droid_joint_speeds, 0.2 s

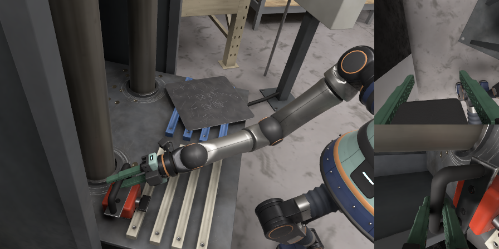R joints 32 9 -20 73 -15 -42 -44, 699 -228 632, 90 -12 -41, -38 21 -90, 19. L joints 94 54 -80 81 -89 103 -152, 495 346 787, 0 0 -100, 0 -100 0, 80. Torso joints 104. Camera 712 272 1334, -27 -67 -69, -96 28 10

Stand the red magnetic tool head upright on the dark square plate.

[0.12, 0.05, -0.01, 0.26, 0.19, -0.34, -0.16, 1.00, 0.00, 0.00, 0.00, -0.01, 0.00, 0.00, 0.00, 0.00, 0.001]
